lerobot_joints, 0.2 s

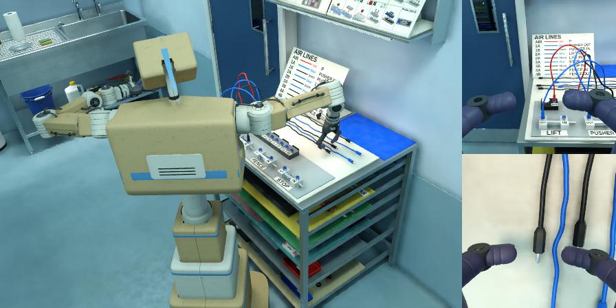R joints 94 63 -122 66 -57 17 148, 397 -553 49, 11 9 -99, 63 -78 0, 39, tips 0 -28 130, 0 27 131. L joints 59 75 -60 123 -9 3 173, 476 203 375, 64 -76 -9, -76 -64 1, 40, tips 0 29 130, 0 -28 130. Torso joints 581. Base. Camera -1179 -370 1157, 80 14 -58, 9 -99 -10
{"right_j1.pos": 93.9, "right_j2.pos": 62.8, "right_j3.pos": -121.6, "right_j4.pos": 65.5, "right_j5.pos": -57.3, "right_j6.pos": 17.1, "right_j7.pos": 148.2, "right_grip.pos": 31, "right_thumb_x.pos": 0.0, "right_thumb_y.pos": -27.7, "right_thumb_z.pos": 129.9, "right_index_x.pos": 0.0, "right_index_y.pos": 27.5, "right_index_z.pos": 130.6, "left_j1.pos": 58.5, "left_j2.pos": 74.8, "left_j3.pos": -59.6, "left_j4.pos": 122.6, "left_j5.pos": -9.3, "left_j6.pos": 3.4, "left_j7.pos": 172.9, "left_grip.pos": 32, "left_thumb_x.pos": 0.0, "left_thumb_y.pos": 28.9, "left_thumb_z.pos": 130.0, "left_index_x.pos": 0.0, "left_index_y.pos": -28.2, "left_index_z.pos": 130.3, "t1.pos": 581.4, "forward.pos": 0.0, "left.pos": 0.0, "turn_left.pos": 0.0}

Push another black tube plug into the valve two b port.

{"right_j1.pos": 89.5, "right_j2.pos": 61.7, "right_j3.pos": -120.5, "right_j4.pos": 64.2, "right_j5.pos": -53.8, "right_j6.pos": 16.7, "right_j7.pos": 150.0, "right_grip.pos": 22, "right_thumb_x.pos": 0.0, "right_thumb_y.pos": -22.0, "right_thumb_z.pos": 129.9, "right_index_x.pos": 0.0, "right_index_y.pos": 23.1, "right_index_z.pos": 130.6, "left_j1.pos": 58.5, "left_j2.pos": 74.8, "left_j3.pos": -59.6, "left_j4.pos": 122.6, "left_j5.pos": -9.3, "left_j6.pos": 3.4, "left_j7.pos": 172.9, "left_grip.pos": 32, "left_thumb_x.pos": 0.0, "left_thumb_y.pos": 29.1, "left_thumb_z.pos": 130.0, "left_index_x.pos": 0.0, "left_index_y.pos": -28.2, "left_index_z.pos": 130.3, "t1.pos": 581.3, "forward.pos": 0.0, "left.pos": -0.1, "turn_left.pos": 0.0}
